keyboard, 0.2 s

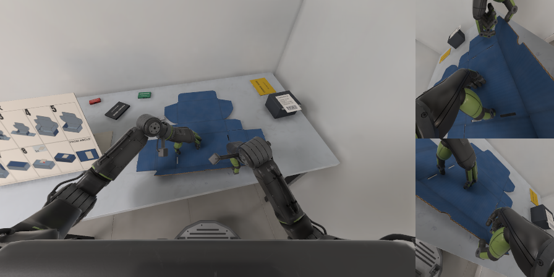R 93 562 272, 3 99 -15, -17 16 97, 22, tips 17 22 107, 17 73 108, 6 44 75, -9 40 66, -21 39 59. L -86 600 360, 1 100 1, -94 1 -35, 68, tips 14 -6 124, 20 -89 125, 4 -89 125, -12 -90 122, -27 -91 108. Base. Head 0 55. Camera 1418, 0 82 57, 100 0 0

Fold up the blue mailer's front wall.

R> r1 w1 k1 x3 thumb -1 0 0
